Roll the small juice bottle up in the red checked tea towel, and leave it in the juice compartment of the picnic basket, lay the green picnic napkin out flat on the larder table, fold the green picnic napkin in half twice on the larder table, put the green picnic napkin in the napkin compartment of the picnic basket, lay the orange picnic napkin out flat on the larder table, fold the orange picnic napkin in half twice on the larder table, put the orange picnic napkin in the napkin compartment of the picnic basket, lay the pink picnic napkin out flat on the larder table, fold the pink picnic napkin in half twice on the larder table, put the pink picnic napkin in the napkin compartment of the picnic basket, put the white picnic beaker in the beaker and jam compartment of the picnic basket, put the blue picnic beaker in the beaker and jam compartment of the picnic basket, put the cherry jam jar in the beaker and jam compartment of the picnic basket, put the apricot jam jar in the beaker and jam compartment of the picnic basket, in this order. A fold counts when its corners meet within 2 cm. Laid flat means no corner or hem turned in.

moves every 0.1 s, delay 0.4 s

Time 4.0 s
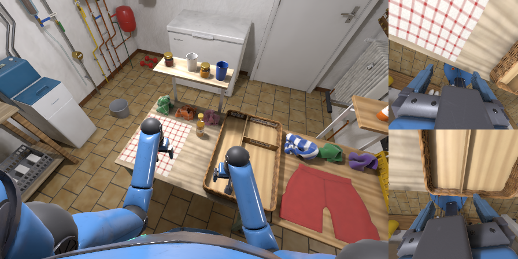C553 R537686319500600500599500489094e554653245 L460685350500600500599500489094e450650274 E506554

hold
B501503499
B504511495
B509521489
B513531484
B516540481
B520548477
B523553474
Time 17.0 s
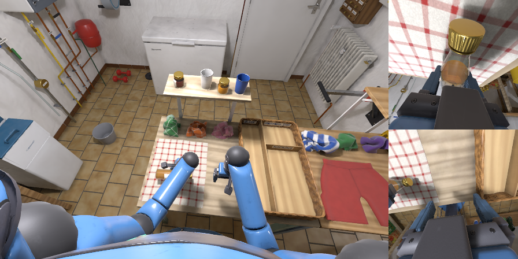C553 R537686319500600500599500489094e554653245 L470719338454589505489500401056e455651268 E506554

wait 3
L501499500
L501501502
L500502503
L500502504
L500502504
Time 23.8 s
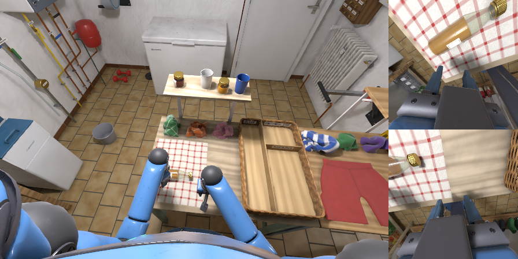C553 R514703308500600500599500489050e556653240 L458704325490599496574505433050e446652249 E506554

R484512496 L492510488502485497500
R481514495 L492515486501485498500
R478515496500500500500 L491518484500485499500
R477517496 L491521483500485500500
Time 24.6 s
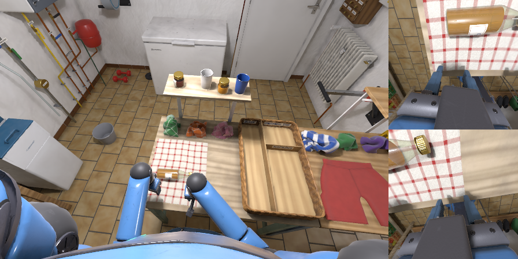C553 R501712305500600500599500489050e554653244 L450711315500600500596499472050e446651236 E506554

R498516499 L500515497500498500500
R500512500 L500511499
R500508500 L500508500
R500504500 L500505500
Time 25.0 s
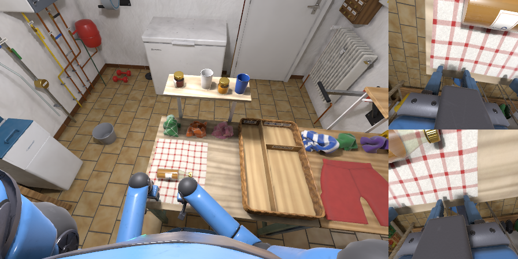C553 R494721304500600500599500489050e550652247 L447721310501600500599499488050e447649231 E506554

R501502500
hold
hold
hold
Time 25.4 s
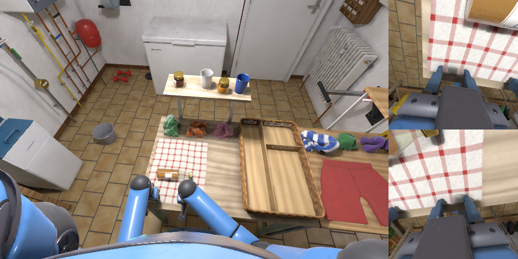C553 R494726304500600500599500489050e549652248 L447725309501600500599499489050e447649231 E506554

R500501500 L500501500
R500503500 L500504500
R500505500 L500505501
R500505500 L500505501
R500504500 L500504500
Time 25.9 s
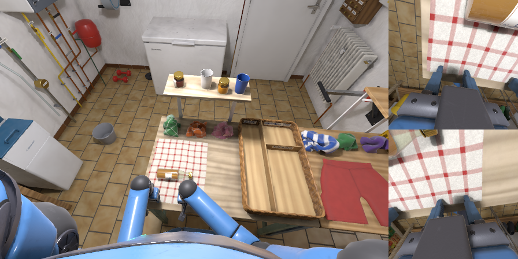C553 R494726304500600500599500489050e549652248 L447726309501600500599499489050e447649231 E506554

R500504500
hold
R500503500 L500503500
hold
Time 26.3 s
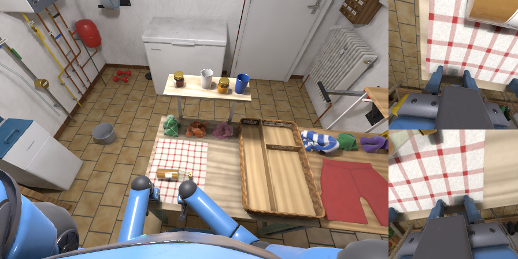C553 R494728304500600500599500489050e549652248 L447727310500600500599500489050e447650232 E506554

R500502500
L500502500
hold
hold
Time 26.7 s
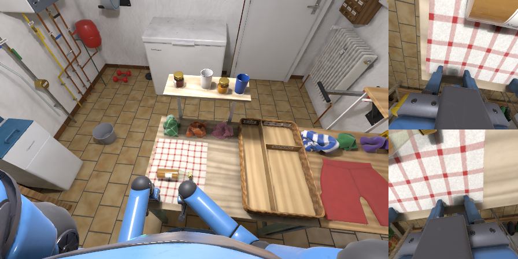C553 R494728304500600500599500489050e549652249 L447727310500600500599500489050e447650232 E506554

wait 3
R500503500500500500494 L500502500500500500494
hold
L500503500
R500502500499500500494
L500502500500500500494
R500503500500500500494
L500502500499500500494
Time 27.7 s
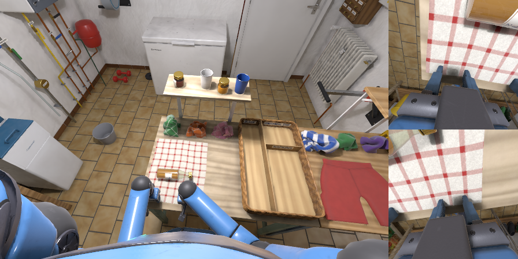C553 R494728304500600500599500489044e549652249 L447727310500600501599500489044e447650232 E506554

R501502500500500500494
L500503500500500500494
R500503500500500500494
L500502499500500500494
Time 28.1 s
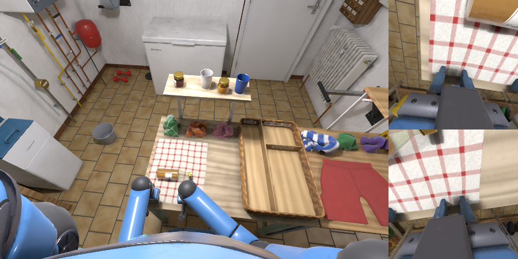C553 R494728304500600500599500489033e549652249 L447727310500600501599500489033e447650232 E506554

R500503499499500500494
L500503500499500500494
R500502500500500500494
L499502500500500500494
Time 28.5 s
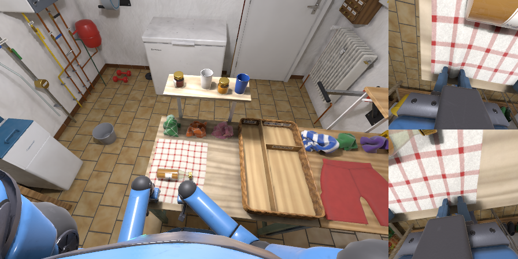C553 R494728304500600500599500489022e549652249 L447727310500600501599500489021e447650232 E506554

R500503500500500500496
L499503499500500500497
R500502499499500500497
L499502499499500500497
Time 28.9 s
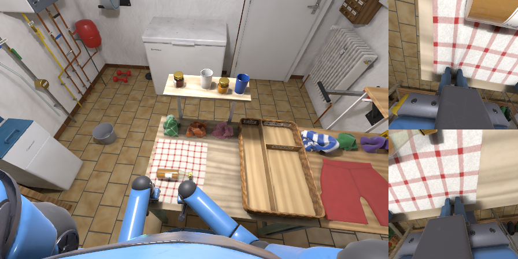C553 R494728304500600500599500489011e549652249 L447727310500600500599500489011e447650232 E506554

R501503500500500500500
L500503499
hold
hold
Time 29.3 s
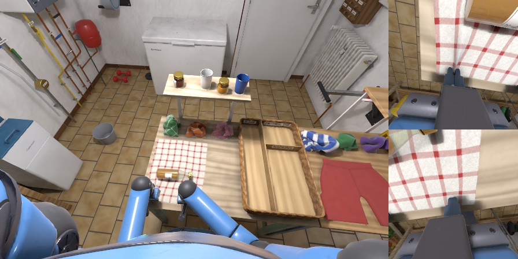C553 R493728304500600500599500489000e549652249 L447727310500600501599500489003e447650232 E506554

L499503499499500500504
hold
hold
L499502499
R501502500
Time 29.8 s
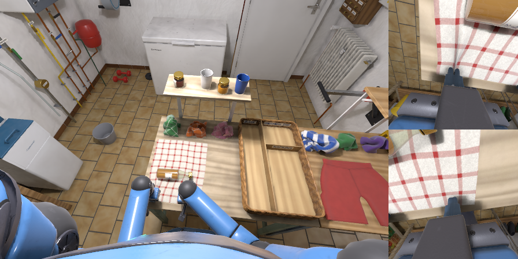C553 R494728304500600500599500489000e549652249 L447727310500600501599500489003e447650232 E506554

hold
R501503500 L500503499
hold
L499503499500500500500
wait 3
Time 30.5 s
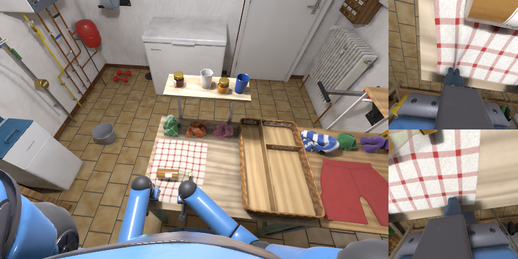C553 R494728304500600500599500489000e549652249 L447727310500600501599500489003e447650232 E506554

L499502499
hold
R501502500 L500503499
hold
R501503500
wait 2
L499502499
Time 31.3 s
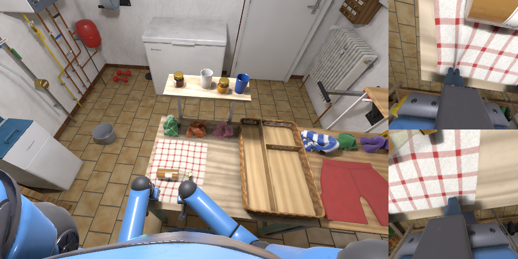C553 R494728304500600500599500489000e549652249 L447727310501600501599500489003e447650232 E506554

hold
L500503499
hold
hold
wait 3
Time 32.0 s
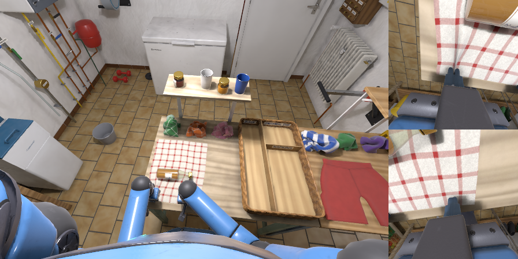C553 R494728304500600500599500489000e549652249 L447727310500600501599500489003e447650232 E506554

R500502500
R498502500 L502502499
R496503500 L504502499
R494503500 L506503498
R493502500 L507503498
R492502501 L508503498
R492503501 L508503499
R493502501 L507502499
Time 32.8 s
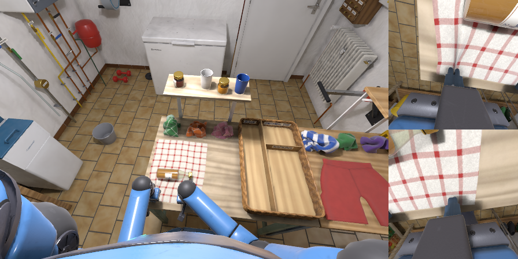C553 R493728304500600500599500489000e548652249 L448727310500600501599500489003e447650231 E506554

R495502500 L505503499
L503503499
hold
R500503499 L501502499
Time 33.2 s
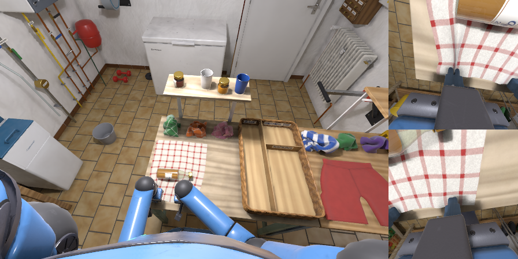C553 R489728305500600500599500489000e546652251 L452727309500600501599500489003e445650232 E506554

hold
L500503499
hold
hold
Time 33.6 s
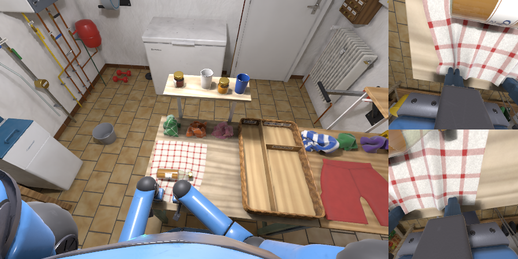C553 R488728305500600500599500489000e545652251 L453727309500600501599500489003e445650231 E506554

R500502499499500500540
R500501499499500500540
R500498500500500500540
R500493500500500500540
R499490500500500500529
R498489501
R495491501
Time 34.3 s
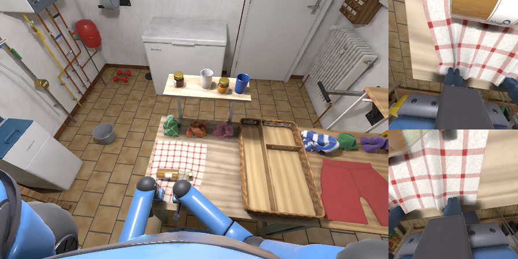C553 R488727304500600500599500489015e546652251 L453727309500600501599500489003e445649231 E506554

R492494502
R490497502
R488499501
R488501501
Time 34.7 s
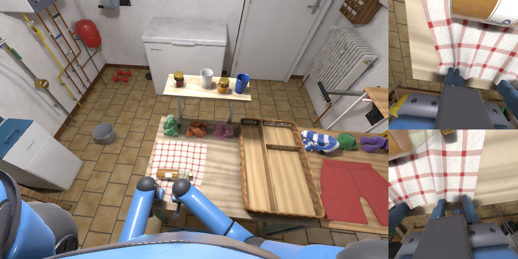C553 R488723305500600500599500489044e546652251 L453727309500600501599500489003e445650231 E506554

R490503501
R494507501
R497510501
R499510501
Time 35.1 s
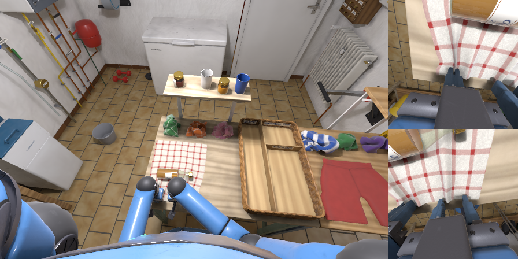C553 R483722305500600500599500489044e543651253 L453727309500600501599500489003e445649231 E506554

R501509501
R500506501
hold
R500501500
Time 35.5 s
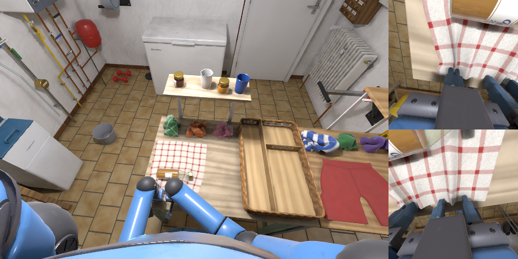C553 R481726306500600500599500489044e540651255 L453727309500600501599500489003e445649231 E506554

R500501500
hold
hold
R500501500500500500494
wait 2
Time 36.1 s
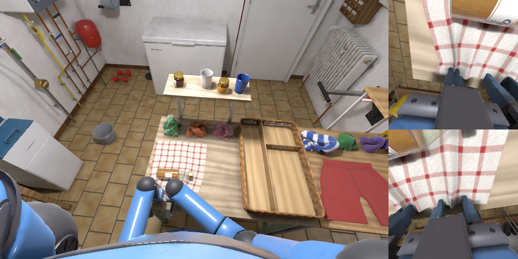C553 R481728306500600500599500489044e540651255 L453727309500600501599500489003e445650231 E506554

R500501500500500500494
hold
R500501500499500500494
hold
R500501500500500500494
hold
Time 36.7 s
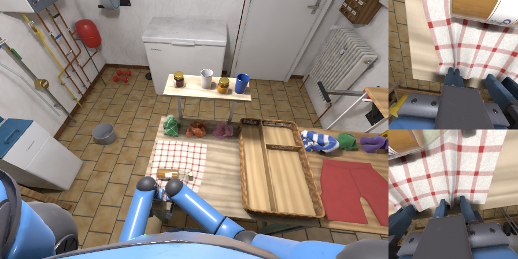C553 R481728306500600500599500489034e540651255 L453727309500600501599500489003e445649231 E506554

R500501500500500500494
hold
R500501500500500500494
hold
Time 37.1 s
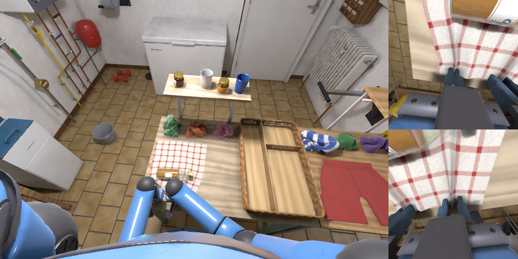C553 R481728306500600500599500489022e540651255 L453727309500600501599500489003e445649231 E506554

R500501500500500500496
hold
R500501500500500500497
hold
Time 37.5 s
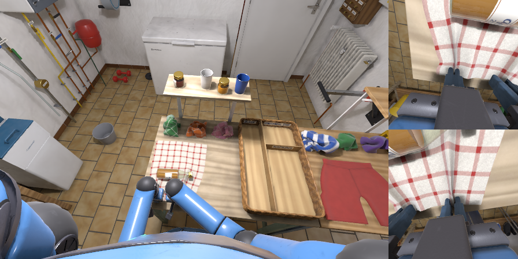C553 R481728306500600500599500489011e540651255 L453727309500600501599500489003e445649231 E506554

hold
hold
hold
R500500501499500500504 L500502499
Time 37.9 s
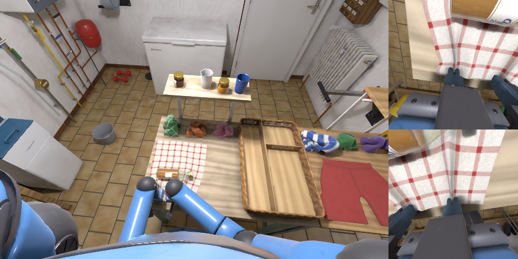C553 R481728306500600500599500489002e540651255 L453727309500600501599500489003e445649231 E506554

R500499501 L500501499
R501497501 L499498500
R501494501 L499494501
R502489502 L499488502
R504485503 L498484503
R505484504 L498483505
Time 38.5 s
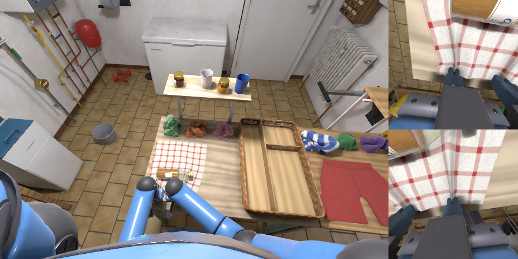C553 R481728306500600499599500489002e540651255 L453727309500600501599500489003e445649231 E506554

R504484505 L498482506
R503484507500500501500 L499483507500500499500
R503485508500500502500 L500484508499500498500
R503486510501500502500 L500484510499500498500
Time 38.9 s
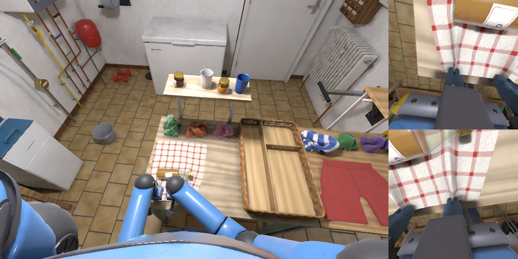C553 R482722307500600499599500489003e541651255 L452722310501600501599500489003e445649231 E506554

R503485512501500502500 L500485512500500498500
R503485512500500503500 L500485513500500498500
R504486512500500503500 L500485513499500497500
R503487513500500502500 L500487514
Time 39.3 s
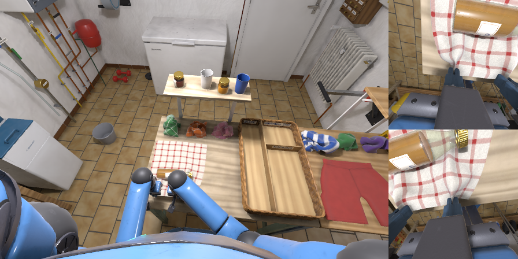C553 R483715310497600500599503489003e542651255 L452714313503600500599497489003e446650233 E506554

R503490515500500502500 L500489515499500499500
R503492516499500503500 L500491517498500499500
R503493517499501503500 L500493517498500500500
R503495517499501503500 L501495517498500501500
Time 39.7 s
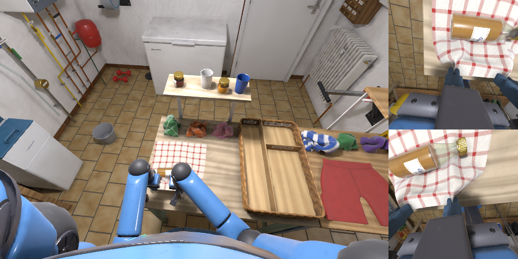C553 R484708316492600500599508489003e542651256 L453708319508600499599492489003e447651239 E506554

R504496517498500503500 L501495518497500501500
R504497518498500502500 L501496518497500501500
R503498519498500502500 L501497518497500501500
R503500519 L501499519497500501500
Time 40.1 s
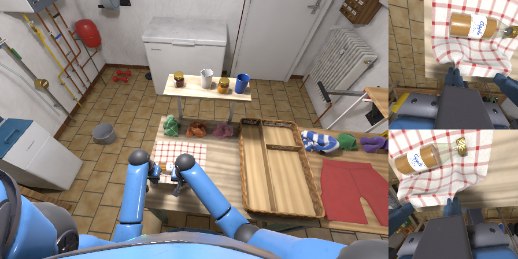C553 R484705323486599499598513489003e541650259 L453704326509600497599491489003e447652247 E506554

R503502519498499501500 L501501519497500501500
R502504518498499500500 L501502518496500501500
R503504517498500500500 L500502517496501501500
R503504517497500500500 L501504518496501501500
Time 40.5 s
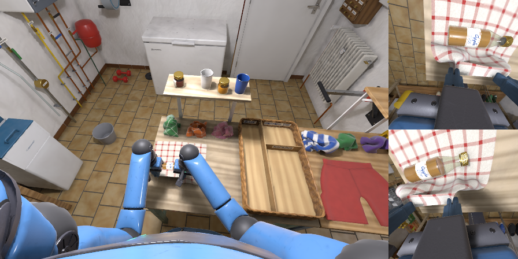C553 R485703331482598496598517489003e540649265 L454702334508599492599491489003e447653258 E506554

R503505517497500500500 L501506518496500501500
R503506517497500499500 L501506517496500501500
R503506517497500499500 L500507517496501501500
R502507516497499500500 L500508517496501501500
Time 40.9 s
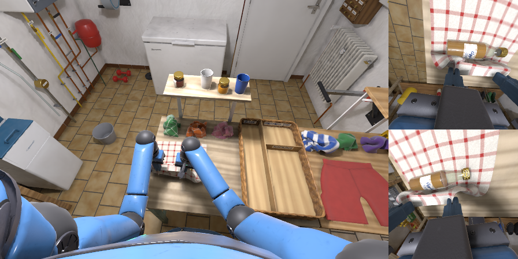C553 R486705339481598493598518489003e537646272 L455703342508599486599491489003e448651269 E506554

R502509515497499500500 L500509515496500501500
R503510514498500500500 L500510514496500501500
R503510513498500500500 L500511514496500501500
R503512512497499500500 L500511513496501501500
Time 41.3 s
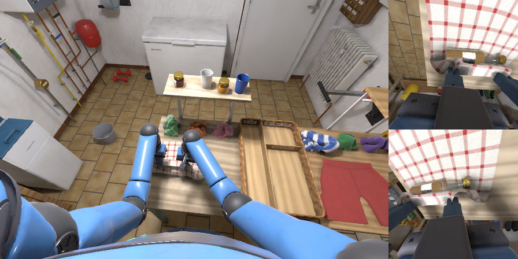C553 R487708346481597488598518489002e535642281 L456706350507598479599491489003e449649280 E506554

R503512511 L500512511496501501500
R502510509498500499500 L500510509
R502508506 L499507506499500501500
R502504503 L499505503499500501500
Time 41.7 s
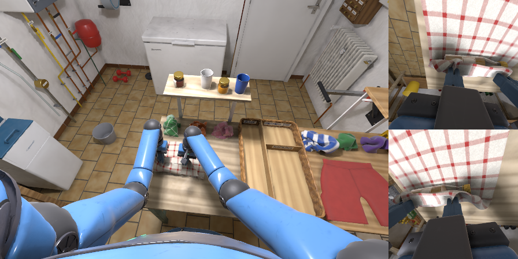C553 R488712352480597483598518489003e532636290 L457711356506596473599491489003e449645291 E506554

hold
R502502499
hold
L499502500
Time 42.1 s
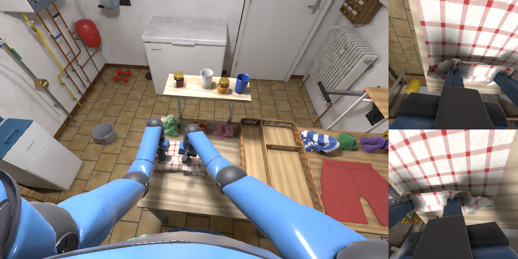C553 R488716356480596481598518489003e530629299 L457715359505595469599491489003e450640300 E506554

hold
hold
hold
hold
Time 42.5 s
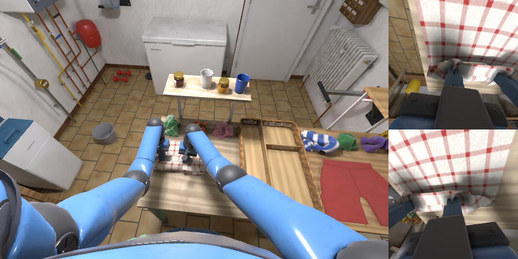C553 R488716356480596481598518489003e530629299 L457715360505595469599491489003e450640301 E506554

R501501501 L499501501
R501500503 L499500503
R501499505501500499500 L500499505
R501498507502500500500 L501498507
R501497508502500500500 L501498508
R501497509502501499500 L501498509
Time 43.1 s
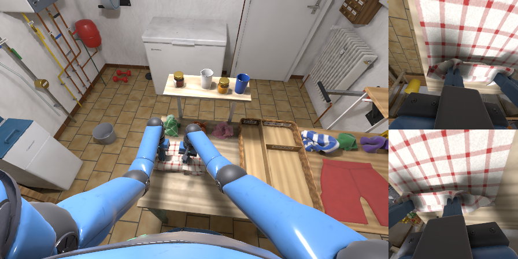C553 R488715357480596481598518489002e529628300 L457715360505595469599491489003e450640301 E506554

R502499509503501499500 L501499509501500500500
R502502509504500500500 L501501509502500500500
R501504509504500500500 L502503509502500500500
R501504509504501499500 L502504508502500500500
